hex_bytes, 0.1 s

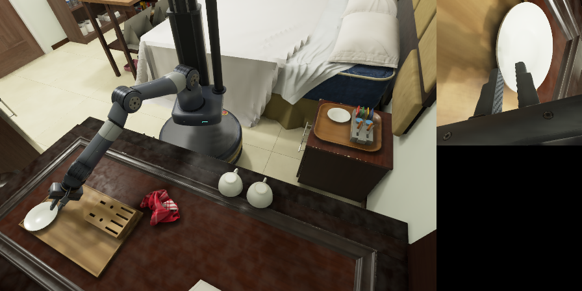R -752 844 436, -68 64 -35, -57 -77 -29, 18. Base. Camera 996, -6 75 65, 100 8 0

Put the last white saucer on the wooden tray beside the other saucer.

7FB81380B800800800D61800800800
